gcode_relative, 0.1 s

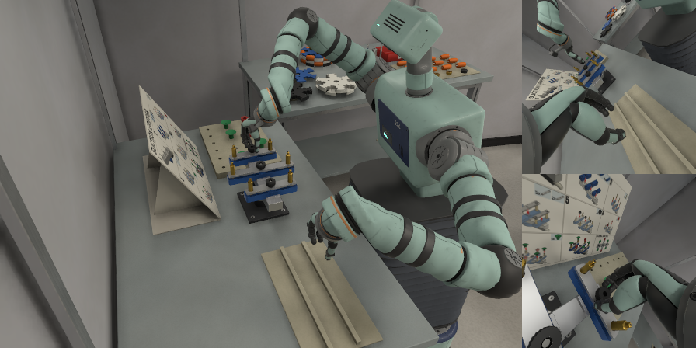R 520 -77 134, 0 0 -100, 45 -89 0, 24, tips 12 20 106, 19 58 106, 3 57 106. L 442 356 139, 1 0 -100, -13 99 0, 36, tips 13 -15 104, 18 -64 105, 3 -63 105. Base. Camera 656 911 750, -13 -80 -58, -98 18 -3

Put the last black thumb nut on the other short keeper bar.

T1 G91 G1 X0.0 Y0.0 Z0.0 A0.0 B0.0 C0.0 S36.3
T1 M100 (thumb) 0.5 -1.7 -0.5
T1 M100 (index) 0.0 1.7 -0.5
T1 M100 (middle) 0.0 2.3 -0.5
T2 G91 G1 X0.0 Y0.0 Z0.0 A0.0 B0.0 C0.0 S35.9
